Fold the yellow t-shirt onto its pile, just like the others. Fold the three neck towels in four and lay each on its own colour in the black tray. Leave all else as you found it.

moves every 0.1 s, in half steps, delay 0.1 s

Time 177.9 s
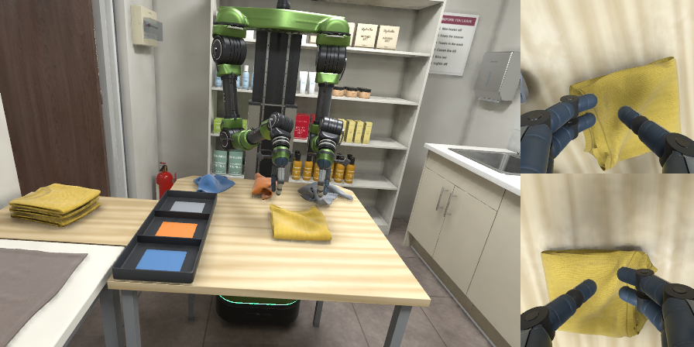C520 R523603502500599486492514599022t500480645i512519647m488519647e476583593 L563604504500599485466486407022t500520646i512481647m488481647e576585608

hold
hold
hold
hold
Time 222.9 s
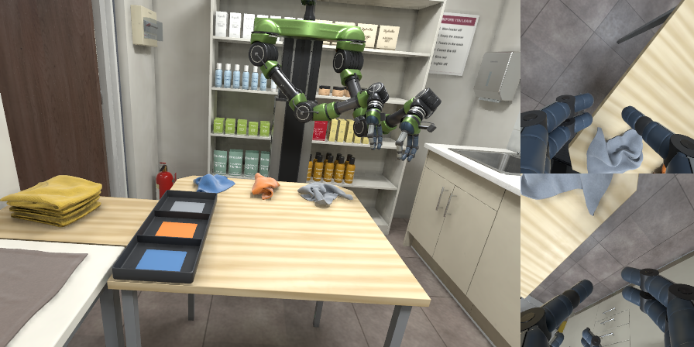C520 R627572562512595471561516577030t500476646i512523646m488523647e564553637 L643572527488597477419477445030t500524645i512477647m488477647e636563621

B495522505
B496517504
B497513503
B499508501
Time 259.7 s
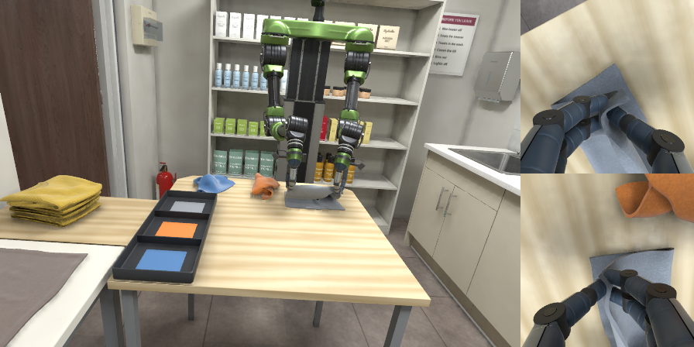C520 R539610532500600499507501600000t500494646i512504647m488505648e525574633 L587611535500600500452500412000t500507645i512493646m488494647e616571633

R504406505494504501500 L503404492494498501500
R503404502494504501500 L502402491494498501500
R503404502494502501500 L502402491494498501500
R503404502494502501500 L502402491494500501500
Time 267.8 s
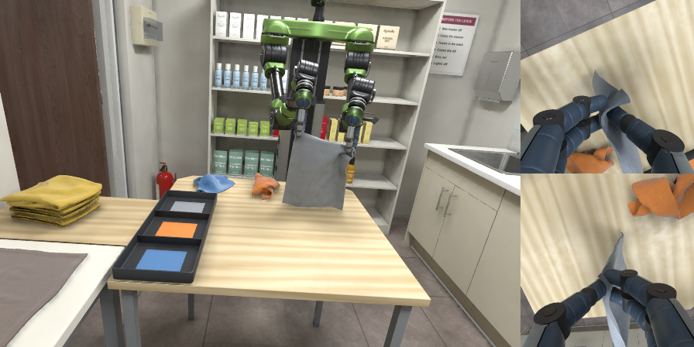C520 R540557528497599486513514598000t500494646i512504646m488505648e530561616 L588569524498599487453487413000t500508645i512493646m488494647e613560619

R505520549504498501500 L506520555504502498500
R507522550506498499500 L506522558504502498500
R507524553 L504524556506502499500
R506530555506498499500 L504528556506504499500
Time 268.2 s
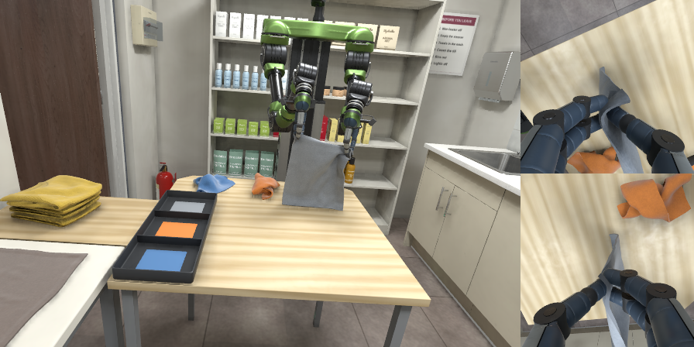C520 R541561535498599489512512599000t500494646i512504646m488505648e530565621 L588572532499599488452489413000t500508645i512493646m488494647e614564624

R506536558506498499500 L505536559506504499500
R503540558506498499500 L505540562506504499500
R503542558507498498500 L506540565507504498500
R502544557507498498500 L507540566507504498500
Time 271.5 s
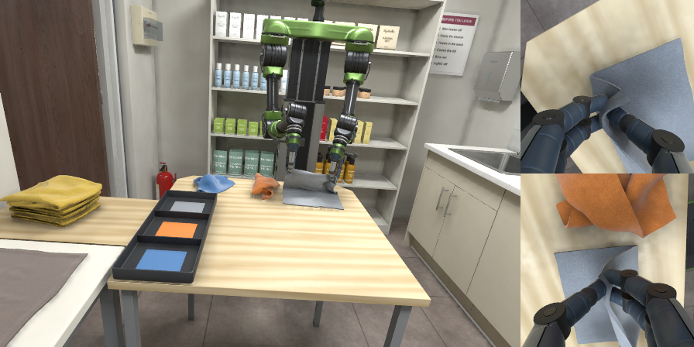C520 R539603556500600500508500600000t500494646i512504646m488505648e523581651 L588611560501600501449501414000t500507645i512493646m488494647e620581655

R492552435 L494532455497496500500
R493552444 L496534462
R494552455 L498534466
R495554464 L499534472500500500500
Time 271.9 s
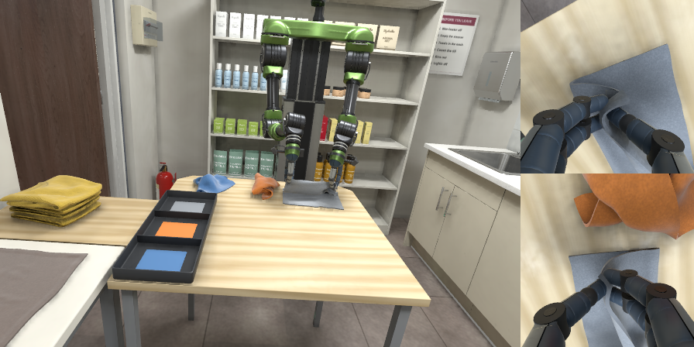C520 R538611546500600501507499600000t500494646i512504646m488505648e523579646 L587616553501600500450500413000t500507645i512493646m488494647e618579650

R495554471 L498534473
R495554471 L496534472
R495552474 L497532475
R495538481 L499524482
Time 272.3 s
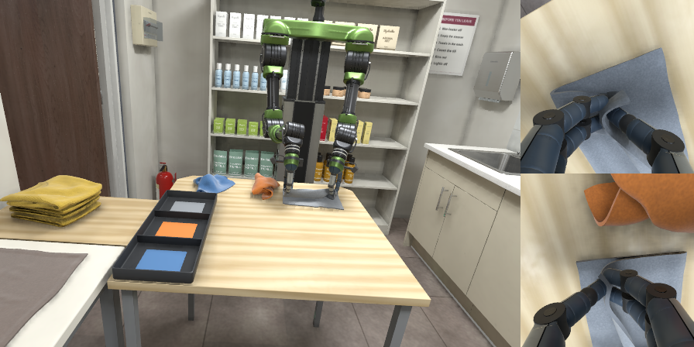C520 R538620541500600500507500600000t500494646i512504646m488505648e524578643 L586622549501600501450501413000t500507645i512493646m488494647e618578647

hold
hold
hold
hold
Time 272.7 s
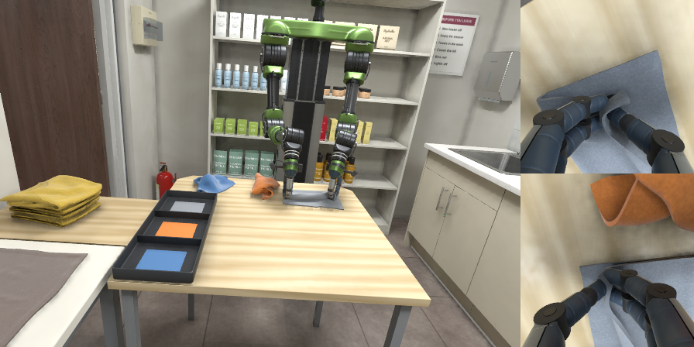C520 R538624539500600500507500600000t500494646i512504646m488505648e524578642 L586625547501600500450501413000t500507645i512493646m488494647e617577645

R498500496t500526484i500482490m500477488 L502500497t500475486m500520490
R499502492t500517490i500489494m500486492 L502502494t500483490i500512494m500513493
R500504487t500499497i500504498m500502497 L503502490t500500497i500498498m500498498
R501504486t500486500i500513500m500512499 L503502487t500512500i500489500m500487500
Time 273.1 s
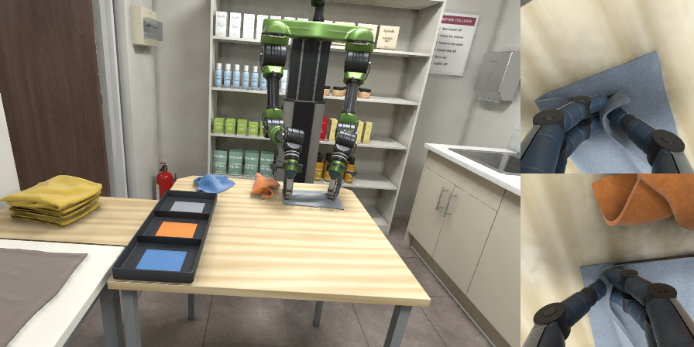C520 R538624539500600500507500600000t500494646i512505646m488506647e524577641 L586625546501600500450501413000t500508645i512493646m488494647e617577645

R503504487t500484501i500516501m500515500 L503502487t500514501i500487501m500486501
R504504488t500484501i500515501m500515500 L501500488t500513501i500487502m500486501
Rt500494500i500507500m500507500 L500500493t500505500i500494501m500494500
Rt500499500i500501500m500501500 Li500499500m500499500
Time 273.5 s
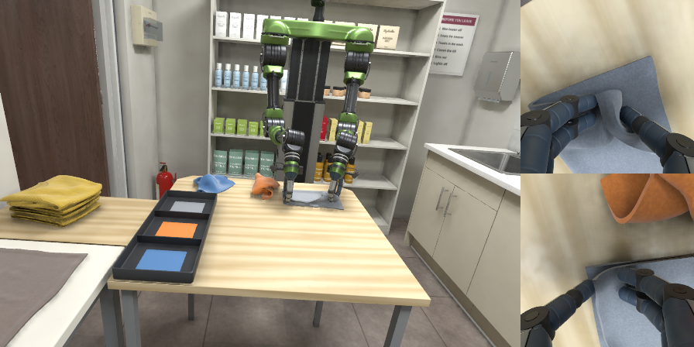C520 R538625536500600500507500600025t500478646i512520646m488521646e524576639 L586625544501600500450501413025t500522645i512480647m488479647e617576643

Rt500501500m500500501 Lt500499500
Rt500505498i500497499m500497499 Lt500499500
Rt500509497i500494498m500494498
R500498500
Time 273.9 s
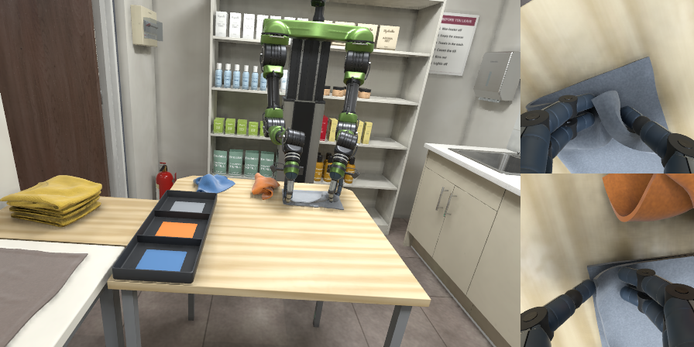C520 R538625536500600500507500600022t500480645i512519646m488520646e524576639 L586625544501600500450501413025t500522645i512479647m488480647e617576643

Rt500497501i500502501m500501501
hold
R500498500t500494502 L501498498
R502498494 L503496487
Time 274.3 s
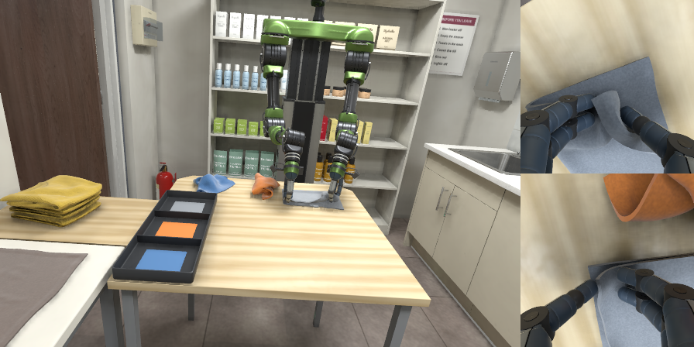C520 R538625536500600500507500600021t500481645i512519646m488519646e524576639 L586626544501600500450501413025t500521645i512480647m488480647e617576643

R501498488m500501500 L505496474
R499500484 L507496465
R499500482 L508496460
R499500482 L508498460
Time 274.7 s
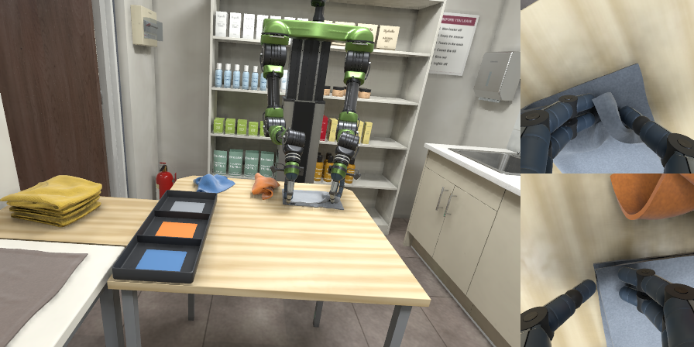C520 R538625534500600500507500600023t500479645i512520646m488520647e524575637 L587625540501600501450501413025t500521645i512480647m488480647e617574639

R499496482 L508498460
R499494482 L506496462
R499494482 L505494464
R499492482 L504492465
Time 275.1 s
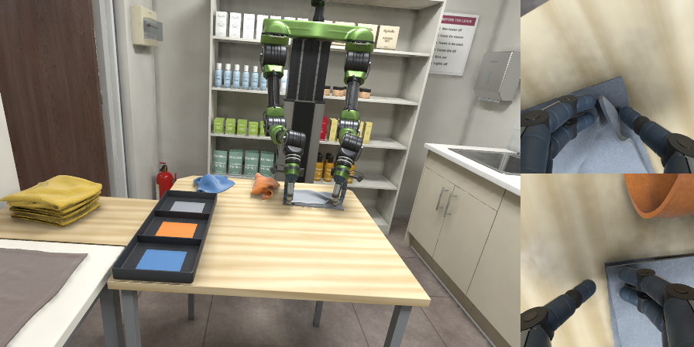C520 R538625531500600500507500600023t500479645i512520646m488520646e525574634 L588625533501600501450501413025t500521645i512480647m488480647e616571634

R497492480 L503490467
R496494482 L503492470
R497496485 L502494474
R499496489 L503496482
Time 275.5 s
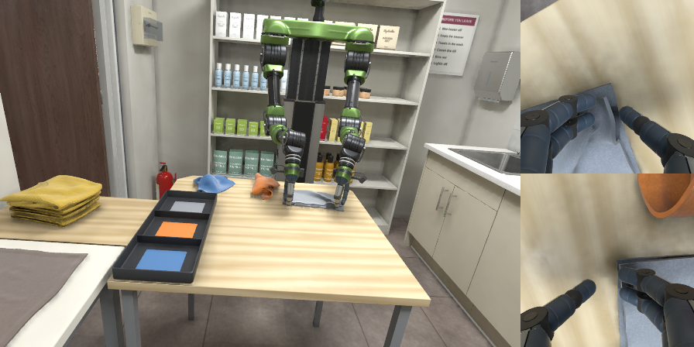C520 R538625527500600500507500600023t500479645i512520646m488520646e525572631 L588624528501600501450501413025t500521645i512480647m488480647e616567628

hold
hold
R500498503
hold
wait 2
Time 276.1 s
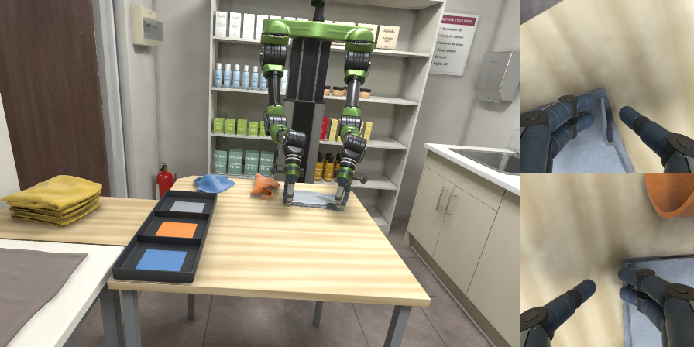C520 R537624526500600500507500600023t500479645i512520646m488520646e525571630 L589624526501600500450501413025t500521645i512480647m488480647e615566626

R502480501500512500500t500497500i500503500m500503500 L506480499500504500500
R503462502500526500500t500489500i500511500m500511500 L510460497500508500500
R504446501500538500500t500484500i500516500m500516500 L516444495500510500500
R506444502500544500500 L521440499500512500500
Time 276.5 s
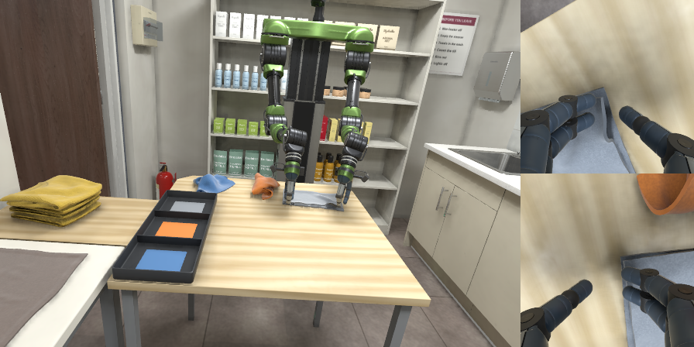C520 R538621526500600500514500599036t500473645i512526647m488526647e525571629 L589621526501600500448501415025t500521645i512480647m488480647e616566626

R512454507500546500500t500493500i500507500m500507500 L535444510500516500500
R521466511500546500500 L550448523500520500500
R528476519500546500500 L564454534500522500500
R530482523500546503500 L569456541500522500500
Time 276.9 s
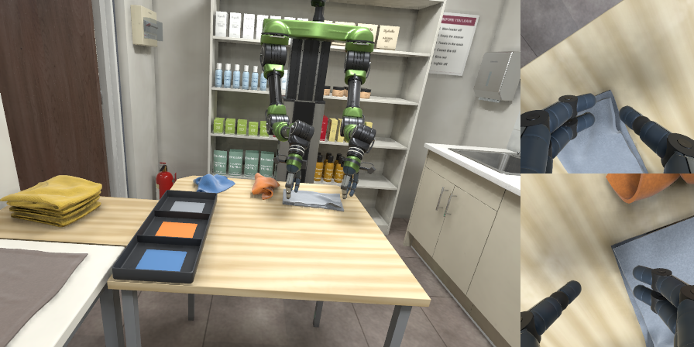C520 R540615527501600500538500593055t500463645i512535647m488535647e528570628 L595612527501600500441500419025t500521645i512480647m488480647e618566626

R530486526500546503500 L573454543500522500500
R530488526502546501500 L571452545500524500500
R530490526500546500500 L571452545500524500500
R530490526500546500500 L573450543503524500500
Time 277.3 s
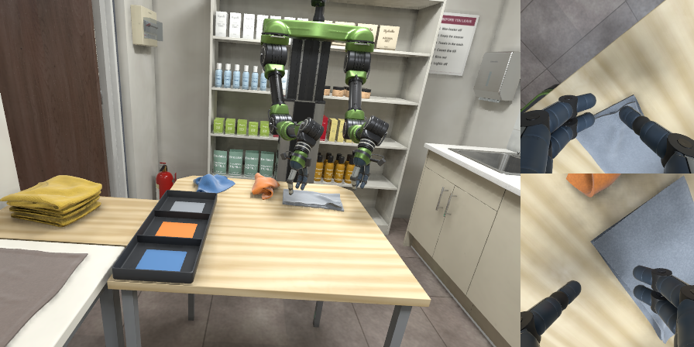C520 R544613531500600500559500580055t500463645i512535647m488535647e531569628 L606605533501600499431500427025t500521645i512480647m488480647e623569630

R530490526500546500500 L574452542503524500500
R529490525500546500500 L572452538503522500500
R530496523500546500500 L566462536500522500500
R530504523502546501500 L559472535500520500500
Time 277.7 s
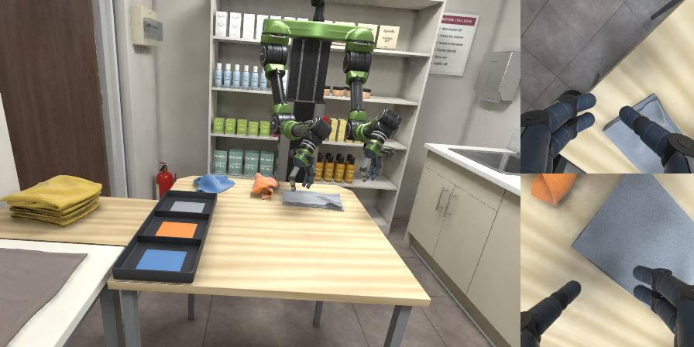C520 R549611534500600500577500563055t500463645i512535647m488535647e534568627 L617598539500600500423500436025t500521645i512480647m488480647e628571632

R530512523502546501500 L553480536500518500500
R530516523500546500500 L550484536501518498500
R530516526500544500500 L549484535503516500500
R531518529500544500500 L550482533501516498500
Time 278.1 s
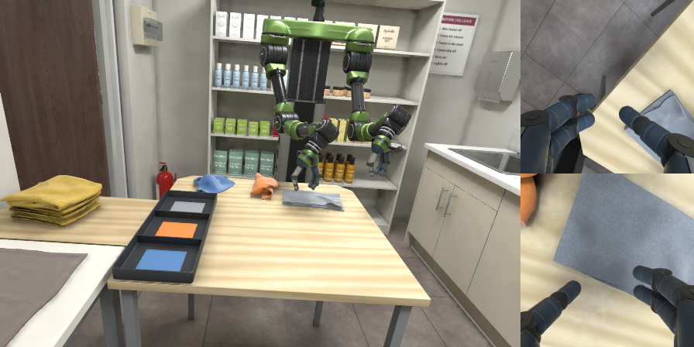C520 R554613538500600500591500542055t500463645i512535647m488535647e538567626 L626595545501600499417500445025t500521645i512480647m488480647e632572634

R529516528500544500500 L547484534500516500500
R529514525500546500500 L547484534500518500500
R529514525500546500500 L547484534502518501500
R529514525502544501500 L550482533502518501500
